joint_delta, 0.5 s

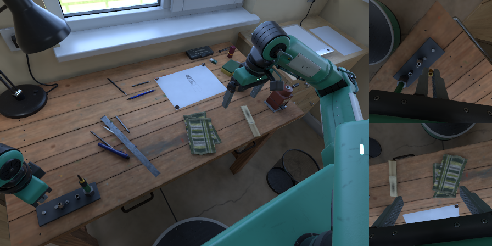R joints 85 52 -57 124 -76 115 -105, 441 -237 229, 0 0 -100, 0 100 0, 110. L joints 77 78 -72 125 90 -96 -9, 445 384 103, 1 0 -100, 82 57 0, 9. Torso joints 482. Base. Camera 158 205 699, 46 -39 -80, -48 -87 14

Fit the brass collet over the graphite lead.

R497501499502497498499500 L527473528508535457347497 T502 B500500500
